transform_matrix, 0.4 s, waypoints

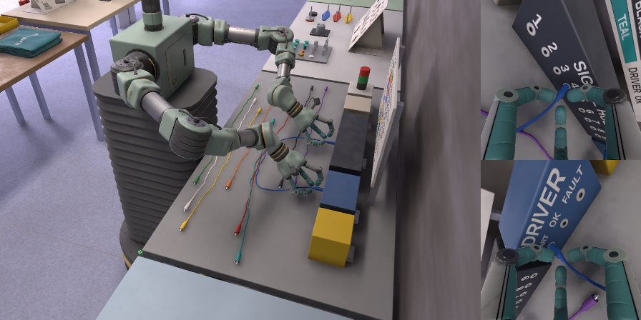R 660 -206 43, 74 0 -67, -67 1 -74, 23, tips 0 -19 133, 17 10 133, -17 10 132. L 656 63 51, 80 0 -61, 61 0 80, 23, tips 0 19 133, 17 -10 133, -17 -10 133. Base. Camera 733 -1167 896, -25 74 -62, 95 32 1
right matrix: -0.008 -0.668 0.744 0.660 -1.000 0.007 -0.005 -0.206 -0.002 -0.744 -0.668 0.043; gripper: 0.023; thumb: 0.000 -0.019 0.133; index: 0.017 0.010 0.133; middle: -0.017 0.010 0.132
left matrix: 0.001 0.605 0.796 0.656 1.000 0.003 -0.003 0.063 -0.004 0.796 -0.605 0.051; gripper: 0.023; thumb: 0.000 0.019 0.133; index: 0.017 -0.010 0.133; middle: -0.017 -0.010 0.133
base: 0.000 0.000 0.000

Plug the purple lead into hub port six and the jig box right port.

right matrix: -0.315 -0.658 0.684 0.643 -0.949 0.237 -0.208 -0.203 -0.025 -0.714 -0.699 0.085; middle: -0.018 0.010 0.132
left matrix: -0.308 0.605 0.734 0.629 0.951 0.228 0.211 0.143 -0.040 0.763 -0.645 0.110; index: 0.018 -0.010 0.133
